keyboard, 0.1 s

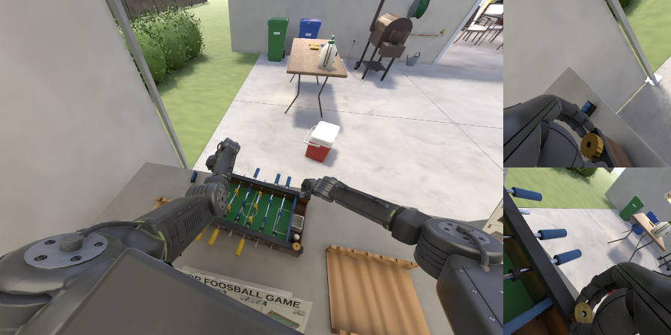R 242 648 416, 0 100 0, -1 0 100, 18, tips 13 23 104, 20 52 106, 6 54 105, -9 36 47, -18 35 43. L -181 647 565, 0 100 0, 95 0 -30, 38, tips 13 -14 104, 20 -65 106, 5 -65 106, -9 -33 55, -18 -33 50. Base. Camera 748, 0 75 66, 100 0 0

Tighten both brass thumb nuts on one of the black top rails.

R> x15 thumb 1 1 -1 L> d1 r1 x1
